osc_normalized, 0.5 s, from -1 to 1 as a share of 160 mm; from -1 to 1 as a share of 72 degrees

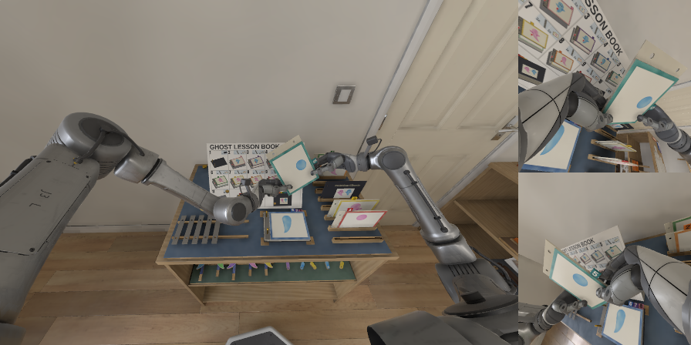R 560 -305 1053, -10 93 -36, 96 -1 -29, 3, tips 17 38 134, 25 59 136, 6 57 134, -11 55 131. L 543 -208 1012, -4 -100 -7, -93 1 38, 0, tips 17 -41 134, 25 -58 136, 7 -57 135, -11 -46 60. Base. Head -12 41. Camera 138 -20 1465, 73 -15 -67, -20 -98 0

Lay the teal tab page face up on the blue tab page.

[-0.003, 0.002, -0.001, 0.000, 0.000, 0.000, 0.52, -0.011, -0.060, 0.007, 0.001, 0.083, 0.001, 0.000, 0.077, 0.007, 0.000, 0.093, 0.000, 0.000, 0.000, 0.000, 0.000, 0.000, 0.000, 1.00, 0.000, 0.000, 0.000, 0.000, 0.000, 0.000, 0.001, -0.004, 0.006, 0.000, 0.000, 0.000, 0.000, 0.000, 0.000, 0.000, 0.000]
